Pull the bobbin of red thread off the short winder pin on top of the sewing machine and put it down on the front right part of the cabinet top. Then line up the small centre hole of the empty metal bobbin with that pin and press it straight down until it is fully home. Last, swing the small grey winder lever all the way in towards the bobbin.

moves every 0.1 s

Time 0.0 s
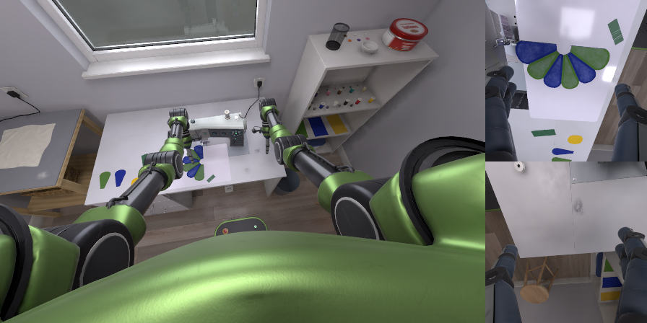C565 R532717383500600500486500599126t500425646i512574647m488574647e541631319 L423718367500600500515500401126t500575645i512426647m488426647e432631304

R500499498t500501500i500499500m500499500 L500499498
R500499498500502500500t500509500i500491500m500491500
R500498498500506500500t500512500i500488500m500488500
R500498498500510500500t500511499i500489499m500489499
R501499498500513500500t500510499i500490499m500490499
R500499498500515500500t500511500i500489500m500489500
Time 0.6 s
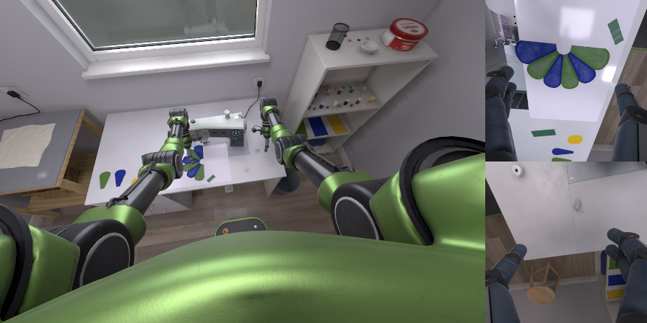C565 R532717383500600500495500600102t500440645i512559647m488559647e542631320 L423718367500600500515500401126t500575645i512426647m488426647e432631304

R501499498500516500500t500512500i500488500m500488500
R501499498500517500500t500512500i500488500m500488500
R501499499500517500500t500512500i500488500m500488500
R500498499501518500500t500512500i500488500m500488500
R500497499501518500500t500505500i500496500m500496500
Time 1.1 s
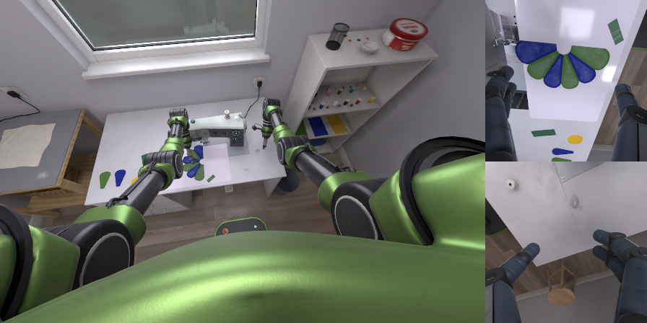C565 R532717383500600500518500598066t500458645i512541647m488541647e544632319 L423718367500600500515500401126t500575645i512426647m488426647e432631304

R500496498500519500500t500514498i500489499m500489499
R501494497500520501500t500503500i500498500m500498500
R500492498500521501500t500512498i500490499m500490499
R500491498500521500500t500497501i500501501m500501501
R500489499500521500500t500496501
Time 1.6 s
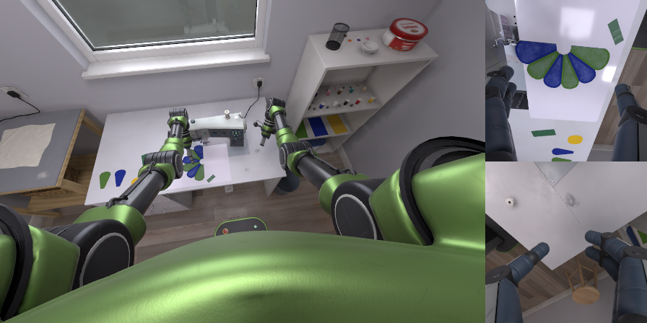C565 R532715383500600500545500589046t500469644i512532646m488532646e546636315 L423718367500600500515500401126t500575645i512426647m488426647e432631304

R500487499500521500500
R500486498500522500500i500502500m500502500
R500484498500523500500
R500484498500523500500
R498483500500523501500
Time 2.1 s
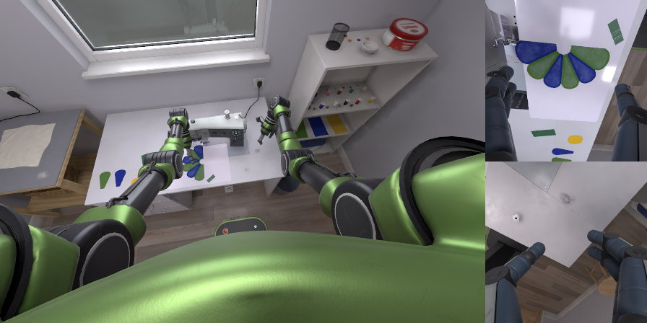C565 R532710383501600500570500571055t500463646i512536647m488536647e548640310 L423718367500600500515500401126t500575645i512426647m488426647e432631304

R496482502500523501500
R494481505500523501500
R491480507500523500500
R489480508500523500500
R487480510501523500500
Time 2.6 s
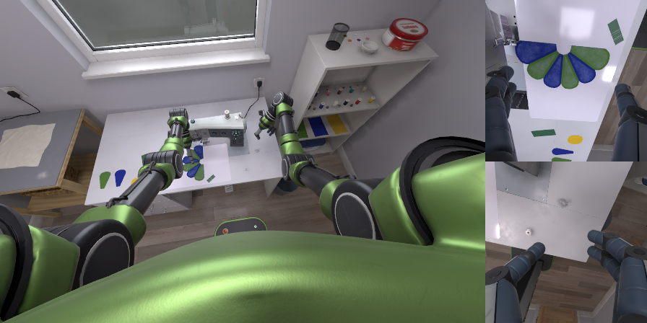C565 R529702385500600500589500545055t500463646i512536647m488536647e548642307 L423718367500600500515500401126t500575645i512426647m488426647e431631304

R485480511501523500500
R483480513501523500500
R481479515500523500500
R481479516500523500500
R481480516500523500500
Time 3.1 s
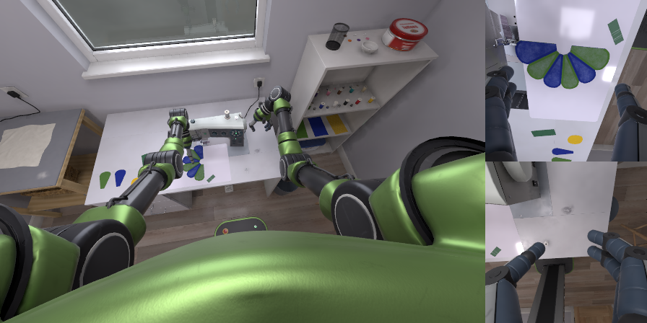C565 R523695390501600500599499517055t500463646i512536647m488536647e546642307 L423718367500600500515500401126t500575645i512426647m488426647e432631304

R480480516501522500500
R480481516501522500500
R480481517501521501500
R480482517501521501500
R480483517500521500500
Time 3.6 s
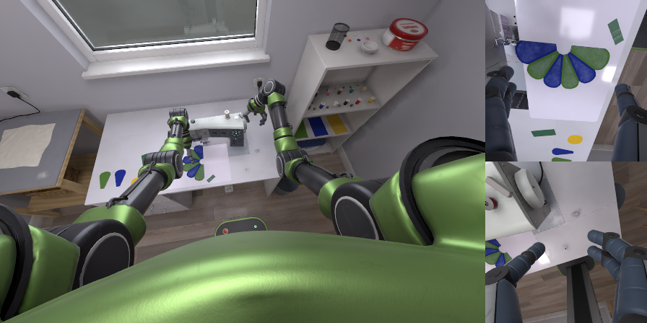C565 R515688397500600500599500485055t500463646i512536647m488536647e543640310 L423718367500600500515500401126t500575645i512426647m488426647e432631304

R481485516500520500500
R481485515500519500500
R482486514501519500500
R484487512501518500500
R486487511501517500500
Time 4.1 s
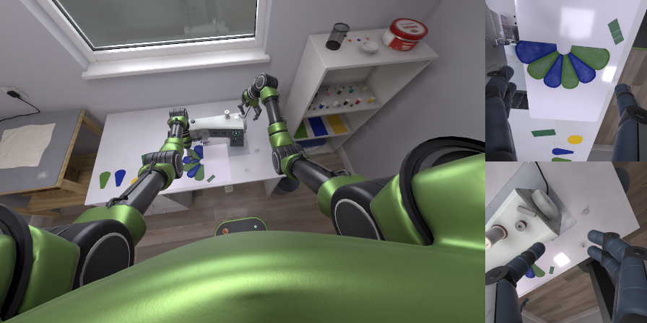C565 R507682404501600499591499459055t500463646i512536647m488536647e539637313 L423718367500600500515500401126t500575645i512426647m488426647e432631304

R489488509501516500500
R490490508501515500500
R492493506500515500500
R495495504500514500500
R497497502500511500500
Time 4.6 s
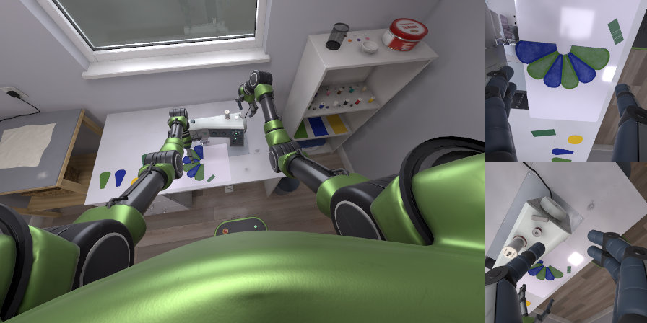C565 R503678408500600499578499438055t500463646i512536647m488536647e536635314 L423718367500600500515500401126t500575645i512426647m488426647e432631304

hold
L501498498
hold
hold
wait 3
R501498498
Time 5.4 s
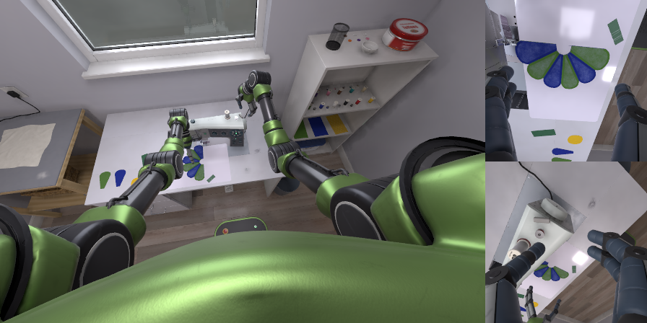C565 R502678409500600500575499433055t500463646i512536647m488536647e536635314 L423718367500600500515500401126t500575645i512426647m488426647e432631304

hold
R501498497
hold
hold
hold
R499500499t500501500i500499500m500499500
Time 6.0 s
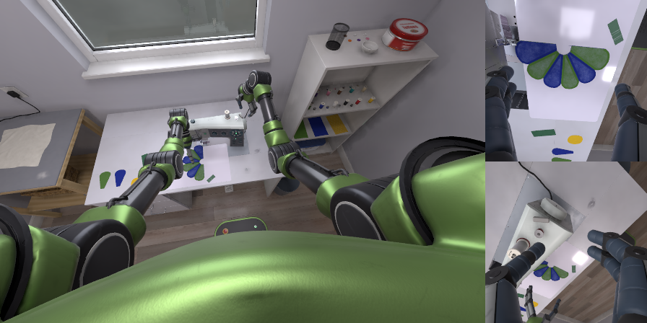C565 R503678408500600500575499433055t500463646i512536647m488536647e536636314 L423718367500600500515500401126t500575645i512426647m488426647e432631304

R494502502500502500500t500505500i500495500m500495500
R488505505500504500500
R482508508501506500500t500505500i500495500m500495500
R479512510501508500500t500505500i500495500m500495500
R478516510501509500500t500507499i500494499m500494499
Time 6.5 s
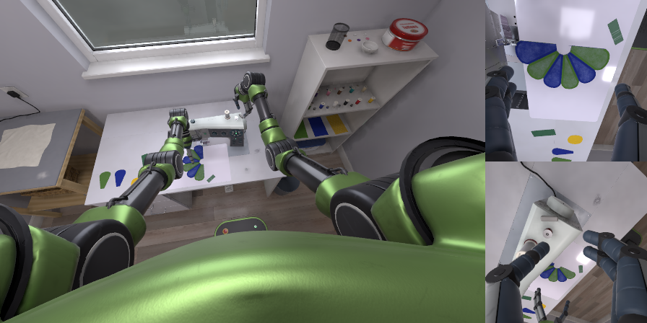C565 R497681411501600500570499428042t500470646i512529647m488529647e533634315 L423718367500600500515500401126t500575645i512426647m488426647e432631304

R479519510500509500500t500502500i500497500m500497500
R482522509500509500500i500499500m500499500
R485524508500509500500t500499500
R489523507501508500500
R492520506501507500500
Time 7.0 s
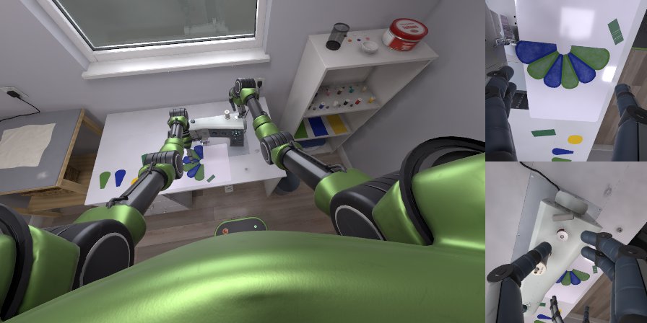C565 R490690416501600499560499420038t500472645i512527647m488527647e529628319 L423718367500600500515500401126t500575645i512426647m488426647e432631304

R495513503
R497506501
hold
hold
hold
R501502498t500504500i500496500m500496500
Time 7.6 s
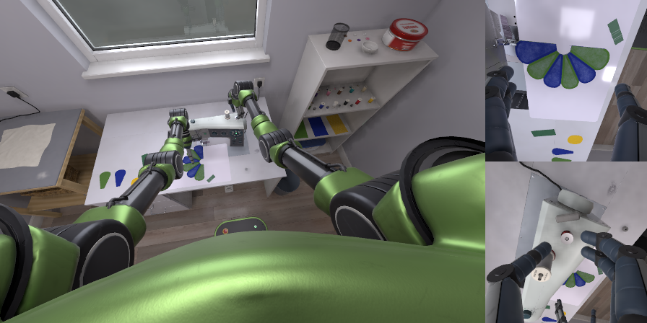C565 R489693417501600500558499419038t500472645i512527647m488527647e527626321 L423718367500600500515500401126t500575645i512426647m488426647e432631304

R500506498t500506499i500495499m500495499
R499509499t500503500i500497500m500497500
R499510499t500506499i500494499m500494499
R499511499t500513496i500489497m500489497
R499512498t500499500i500501500m500501500
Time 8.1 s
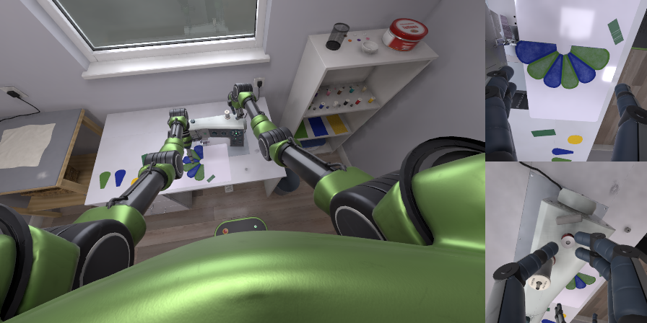C565 R488697417501600500558499419016t500484643i512517645m488517645e527625322 L423718367500600500515500401126t500575645i512426647m488426647e432631304

R500511498i500504501m500504501
R500509498
Rt500497501
hold
hold
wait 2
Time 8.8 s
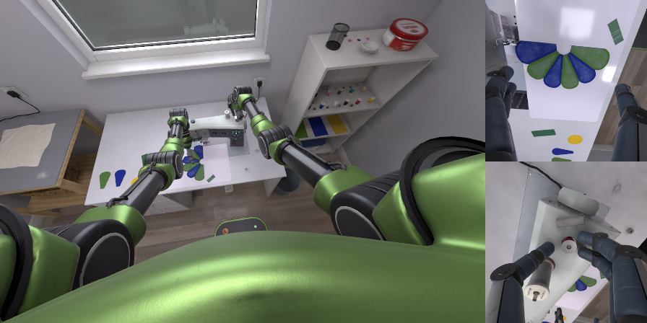C565 R488700417501600500558499419029t500476645i512522646m488522646e526624323 L423718367500600500515500401126t500575645i512426647m488426647e432631304

hold
R501499497
hold
hold
R501498498
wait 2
Rt500504500i500496500m500496500
R501499498
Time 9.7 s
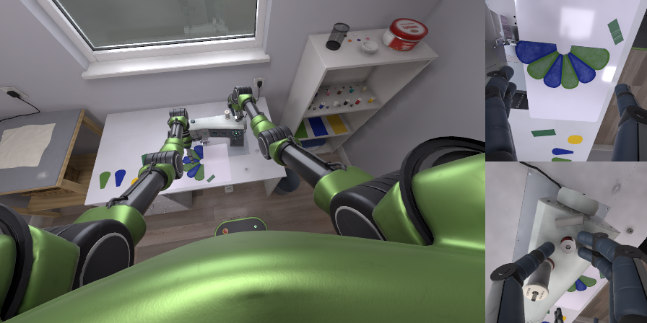C565 R488700417501600500558499419028t500477645i512522646m488522646e526624322 L423718367500600500515500401126t500575645i512426647m488426647e432631304

Rt500504500i500495500m500495500
Rt500504500i500495500m500495500
Rt500504500i500496500m500496500
Rt500504500i500495500m500495500
Rt500504500i500495500m500495500
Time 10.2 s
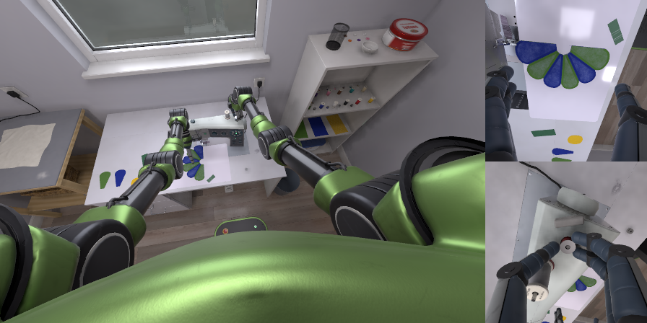C565 R488701417501600500558499419014t500483645i512515646m488515646e526624322 L423718367500600500515500401126t500575645i512426647m488426647e432631304

Rt500504500i500495500m500495500
Rt500501500i500499500m500499500
Rt500508497i500494498m500495498
Rt500515493i500488495m500489495
Rt500520490i500484493m500484493
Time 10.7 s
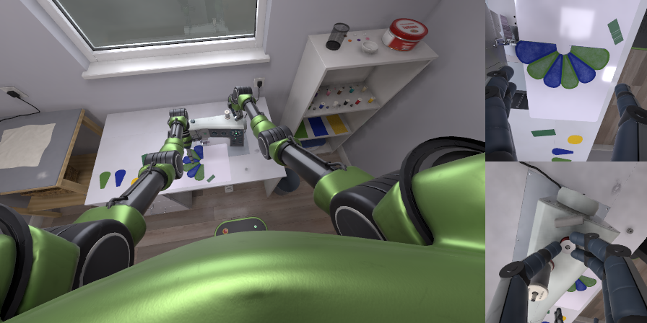C565 R488701417501600500558499419009t500486645i512513647m488512646e526624323 L423718367500600500515500401126t500575645i512426647m488426647e432631304

hold
Ri500483492m500484493
hold
hold
R501498498
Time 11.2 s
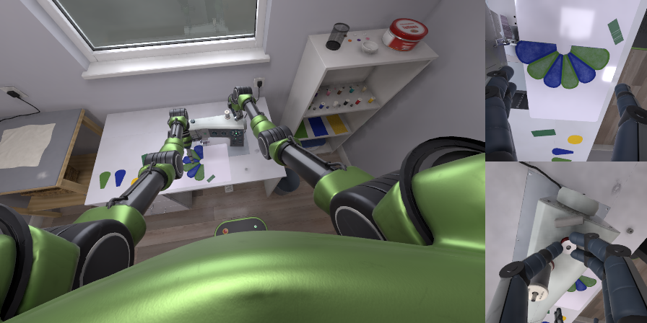C565 R488701417501600500558499419008t500488644i512512646m488512646e526624322 L423718367500600500515500401126t500575645i512426647m488426647e432631304

R501496498
R501494498
R501493499
R501493499
R500492499
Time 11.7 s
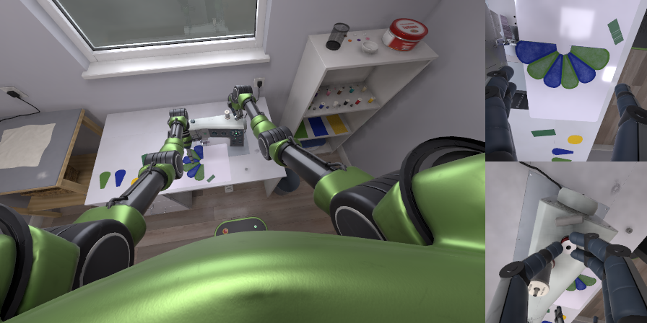C565 R488699417501600500558499419008t500488644i512512646m488512646e527625322 L423718367500600500515500401126t500575645i512426647m488426647e432631304

R500492498
R501491498
R501491498
R501490498
R501489498
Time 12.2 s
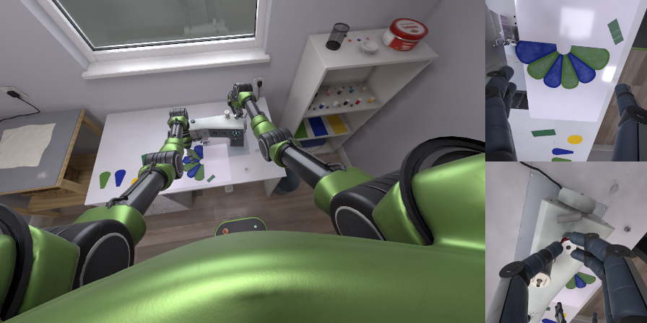C565 R488696417501600500558499419008t500488644i512512646m488512646e527625321 L423718367500600500515500401126t500575645i512426647m488426647e432631304

R501488498
hold
hold
hold
hold
R506497491
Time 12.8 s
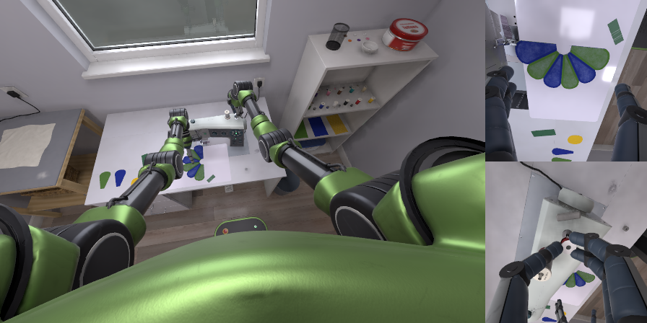C565 R488693417501600500558499419008t500488644i512512646m488512646e527626321 L423718367500600500515500401126t500575645i512426647m488426647e432631304

R512495483
R518494475t500517493i500482492m500483493
R522494471
R525496468
R528498466
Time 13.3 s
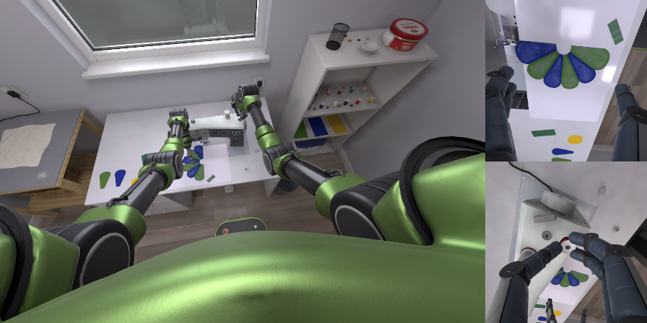C565 R494692409501600500558500419008t500487644i512512646m488511646e532637311 L423718367500600500515500401126t500575645i512426647m488426647e432631303

R530502464
R532506463
R534511462
R536516461
R538521461
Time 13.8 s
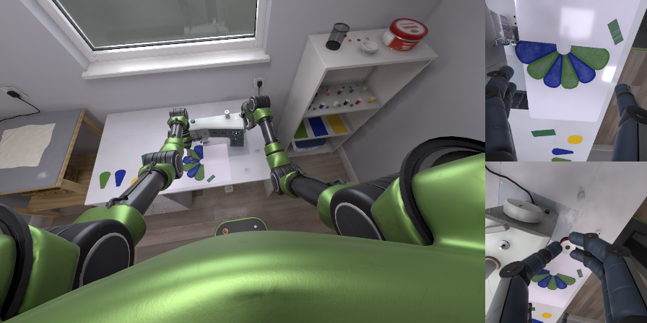C565 R508694394500600500558500419008t500487645i512512646m488511646e540648295 L423718367500600500515500401126t500575645i512426647m488426647e432631304

R538526461
R536529463
R533531464
R530534465
R528537465
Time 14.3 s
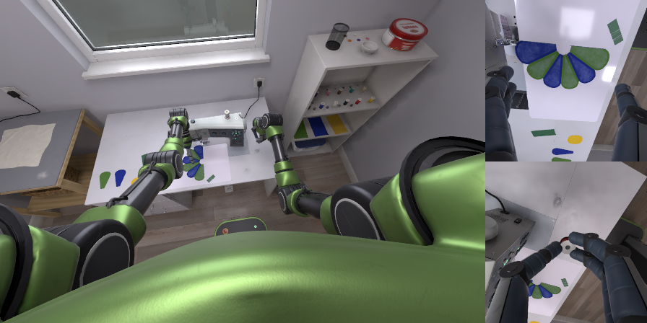C565 R522706379500600500558500419008t500487645i512512646m488511646e546655279 L423718368500600500515500401126t500575645i512426647m488426647e432631304

R526541467
R524544469
R522546472
R520548474500501500500
R516548477
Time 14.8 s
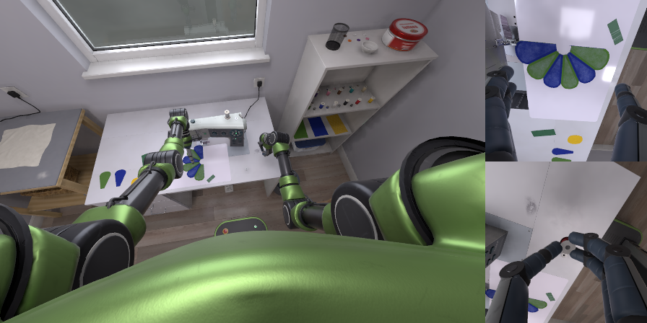C565 R530720369500600500558499419008t500487645i512512646m488511646e548653269 L422713369500600500515500401126t500575645i512426647m488426647e431626306

R513548481
R510546485
R508543488
R506541491
R505539492
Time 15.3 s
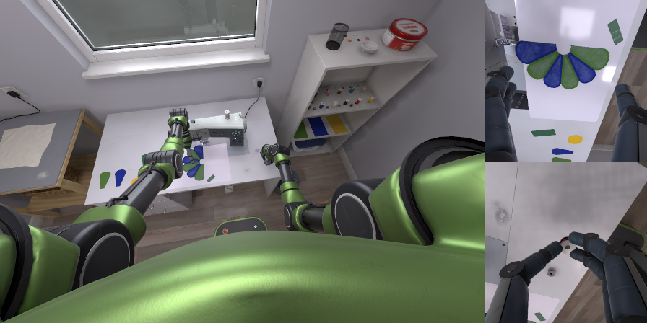C565 R534737363500600499558499418008t500487645i512512646m488511646e549653267 L422713369500600500515500401126t500575645i512426647m488426647e431626306

R503535494
R502531495
R501521497
hold
hold
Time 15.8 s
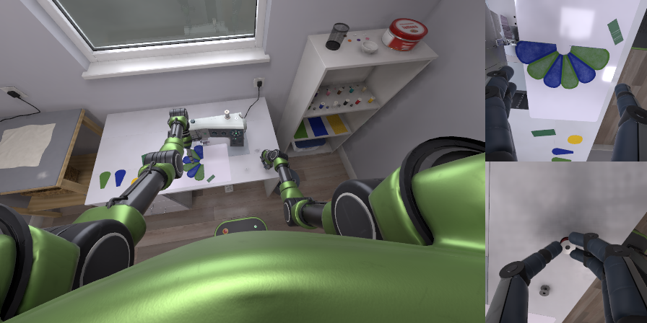C565 R535750361500600500558499418008t500487645i512512646m488511646e549652271 L422713369500600500515500401126t500575645i512426647m488426647e431626306

hold
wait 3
R499499500
hold
R499500500
hold
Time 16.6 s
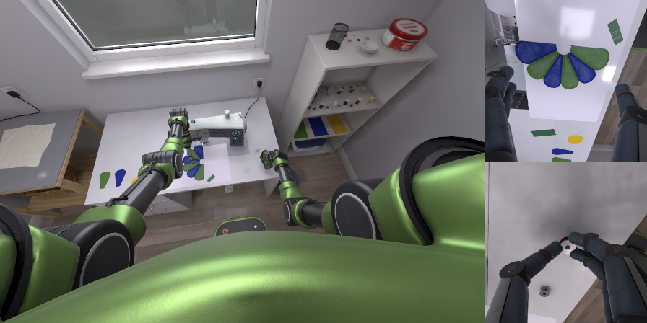C565 R535750361500600500558499418008t500487645i512512646m488511646e549652272 L422713369500600500515500401126t500575645i512426647m488426647e431626306

hold
R500499500
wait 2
R500503499
R500507499
R500509499
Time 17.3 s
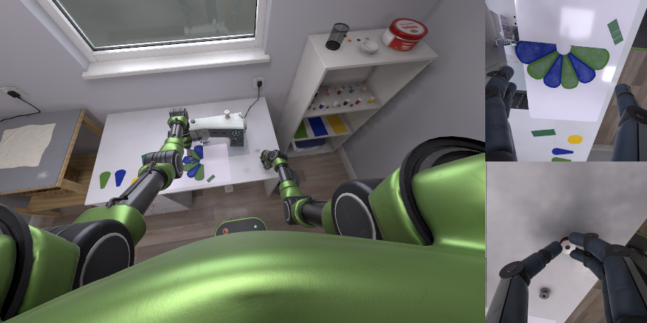C565 R535752362500600500558499418008t500487645i512512646m488511646e549652273 L422713369500600500515500401126t500575645i512426647m488426647e431626306

R501509499
R501507499
R501505498
R500503498
R500502498
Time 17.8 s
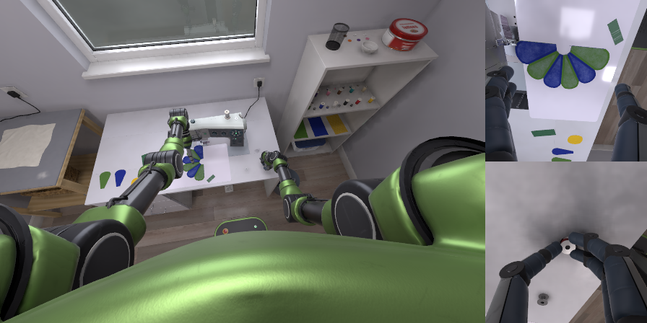C565 R536759360500600500557499418008t500487645i512512646m488511646e550656273 L423718368500600500515500401126t500575645i512426647m488426647e432631304

hold
hold
hold
Rt500509497i500491497m500492497
Rt500501500i500499500m500499500
Rt500499500i500501500m500501500
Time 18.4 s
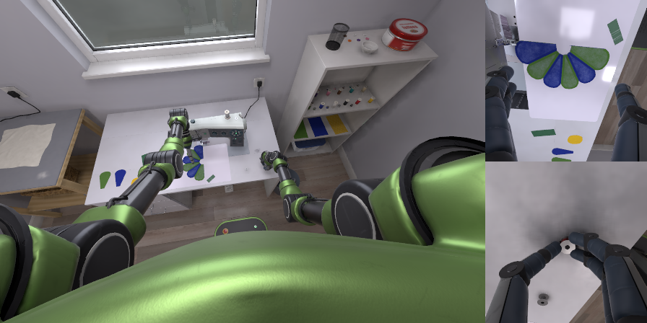C565 R535755362500600500558500418010t500485645i512512647m488512647e549652275 L422713369500600500515500401126t500575645i512426647m488426647e431626306

Rt500498500i500503500m500503500
Rt500497500i500504500m500504500
Rt500492500i500509500m500510500
Rt500488500i500512500m500512500
Rt500488500i500512500m500512500
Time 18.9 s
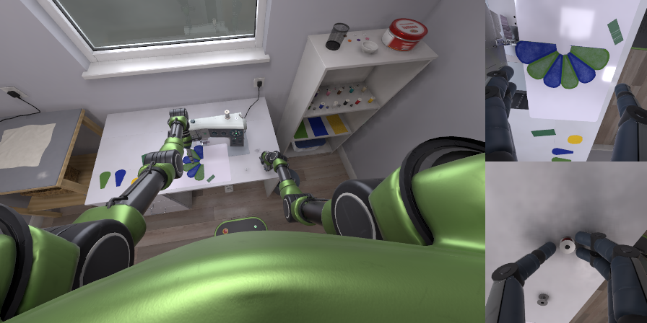C565 R535755361500600500558500418025t500478645i512520646m488520646e549652275 L422713369500600500515500401126t500575645i512426647m488426647e431626306

Rt500491500i500509500m500510500
Rt500494500i500506500
Rt500501500i500499500m500499500
Rt500511498i500491499m500491499
Rt500520495i500485497m500484497
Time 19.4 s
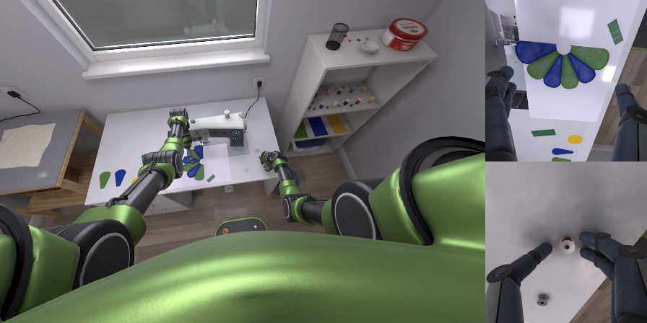C565 R535755361500600500558500418035t500473645i512525646m488525646e549652275 L422713369500600500515500401126t500575645i512426647m488426647e431626306

Rt500520493i500484495m500484495
Rt500495502i500504501m500504501
Rt500487505i500509503m500510503
Rt500486506i500511504m500511504
Rt500491502i500508502m500508502
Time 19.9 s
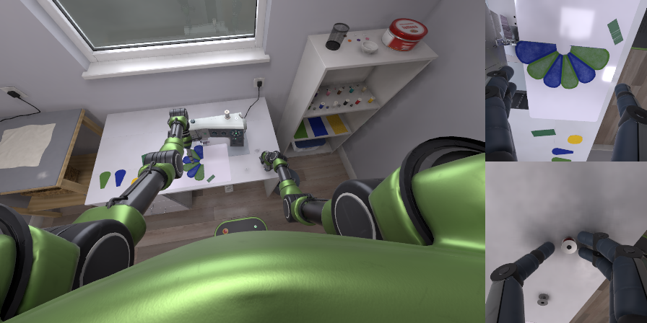C565 R535754361500600500558500418032t500475646i512524647m488524647e549652275 L422713369500600500515500401126t500575645i512426647m488426647e431626306

R500500499t500492501i500507501m500506501
R501499499t500493500i500505500m500505500
R500497499t500495500i500504500m500504500
R500495498
R500490499t500501500i500500499m500500499
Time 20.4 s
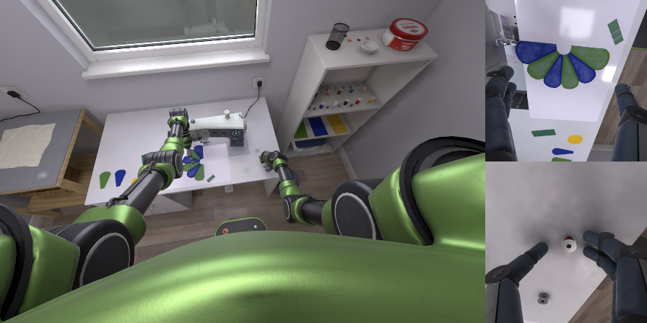C565 R536758360500600500558500418045t500467646i512530647m488530647e550657272 L423718368500600500515500401126t500575645i512426647m488426647e432631304

R500487498t500503500i500498500m500498500
R500484499m500498500
R500484499i500499500
R501488499
hold
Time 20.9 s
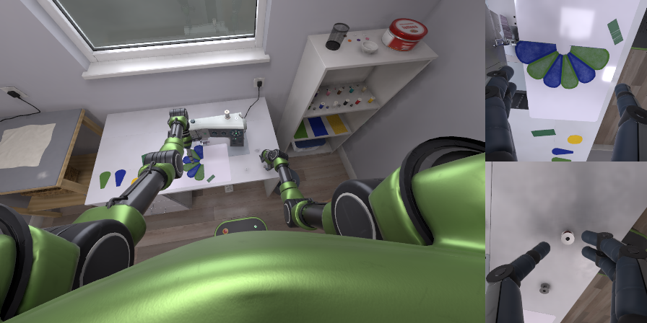C565 R535748361500600500558500418041t500470646i512528647m488528647e549652270 L422713369500600500515500401126t500575645i512426647m488426647e431626306

hold
hold
hold
R492496499t500503499i500498500m500498500
R484493498t500510497i500493498m500493498
R475492496t500503499i500498499m500498499
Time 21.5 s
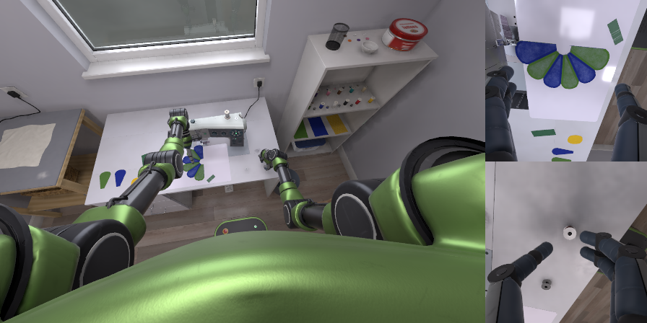C565 R533747361500600500558499418031t500476644i512524646m488524646e549653270 L422713369500600500515500401126t500575645i512426647m488426647e431626306

R468493495t500509498i500493499m500493499
R462496493t500499501i500500501m500500501
R458498493t500503500i500497500m500497500
R457499492t500496502i500502501m500502501
R457500493t500497501
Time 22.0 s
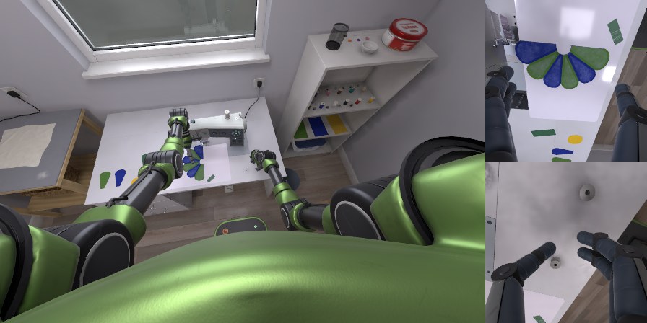C565 R517746359501600500558499418028t500477645i512523646m488522646e547653269 L422713369500600500515500401126t500575645i512426647m488426647e431626306

R460501493
R464503494
R471509494
R478513495
R487511495
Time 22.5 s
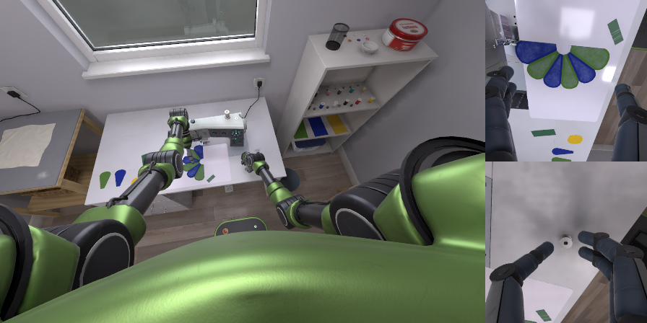C565 R504749357501600500558499418031t500475645i512524647m488524647e544652272 L422713369500600500515500401126t500575645i512426647m488426647e431626306

R494506498
hold
hold
hold
R500502499
R500504499
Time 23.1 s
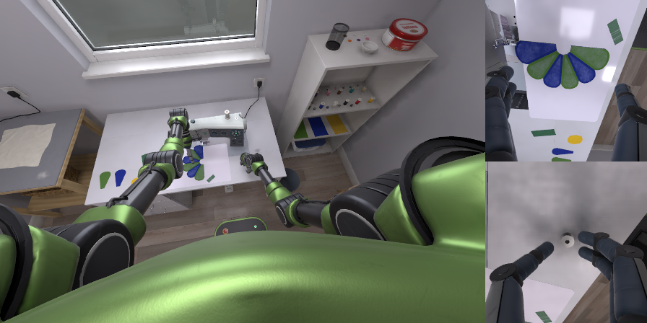C565 R503750356500600500558500418031t500475645i512524647m488524647e543652273 L422713369500600500515500401126t500575645i512426647m488426647e431626306

R499507499
R499509498
R499509499
R499508499
hold
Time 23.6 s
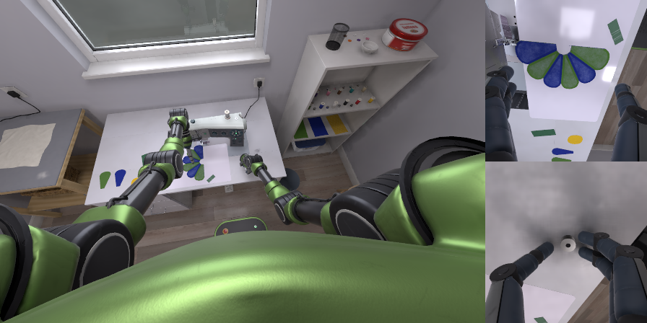C565 R503754356500600500558499418031t500475645i512524647m488524647e542651275 L422713369500600500515500401126t500575645i512426647m488426647e431626306

hold
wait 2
R501501499t500505500i500495500m500495500
hold
R501501499t500505500i500495500m500495500
Rt500505500i500495500m500495500
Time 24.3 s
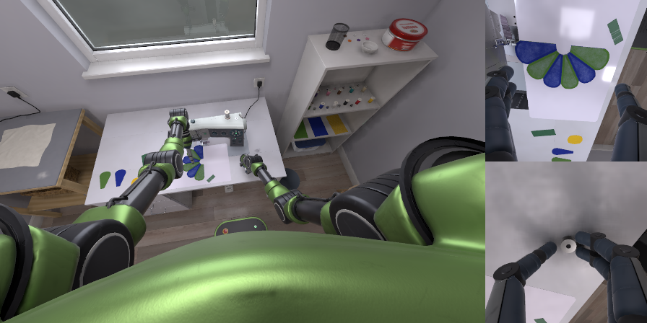C565 R503755357500600500558500418023t500479645i512519647m488519647e541651276 L422713369500600500515500401126t500575645i512426647m488426647e431626306

Rt500505500i500495500m500495500
Rt500505500i500495500m500495500
Rt500505500i500495500m500495500
Rt500499500i500499500m500495500
Rt500504499i500497499m500497499
